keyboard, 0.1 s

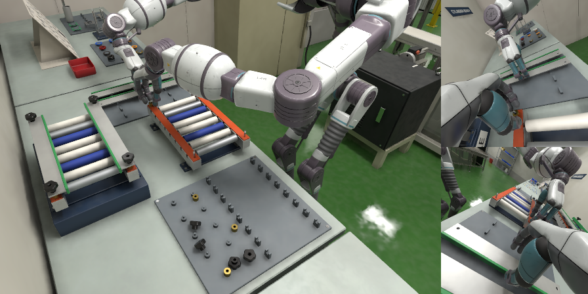R -349 670 1176, 1 100 -2, 54 -2 -84, 53, tips 21 22 153, 34 94 155, 9 95 155. L -261 630 997, -1 100 0, 79 1 -61, 21, tips 21 -37 153, 33 -79 154, 9 -79 155. Base. Camera 723, 0 66 76, 100 0 0

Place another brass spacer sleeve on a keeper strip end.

L> d6 r7 s15 q1
